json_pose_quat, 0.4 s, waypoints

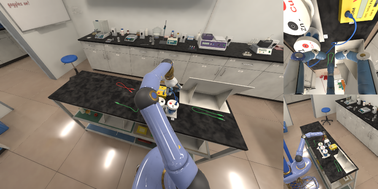R 594 65 167, 8 -38 -92, 80 -52 28, 27, tips 0 -21 133, 18 10 132, -19 11 133. Base. Head 15 47. Camera 17 172 703, 66 18 -73, 26 -97 0
{"arm": {"position": [0.594, 0.065, 0.167], "rotation": [0.190, 0.871, 0.451, -0.053], "gripper": 0.027, "thumb": [0.000, -0.021, 0.133], "index": [0.018, 0.010, 0.132], "middle": [-0.019, 0.011, 0.133]}, "base": [0.000, 0.000, 0.000], "head": [0.260, 0.821]}

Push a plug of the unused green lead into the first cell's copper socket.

{"arm": {"position": [0.550, -0.027, 0.195], "rotation": [0.172, 0.743, 0.633, -0.135], "thumb": [0.000, -0.022, 0.133], "index": [0.019, 0.011, 0.133]}, "head": [0.259, 0.821]}
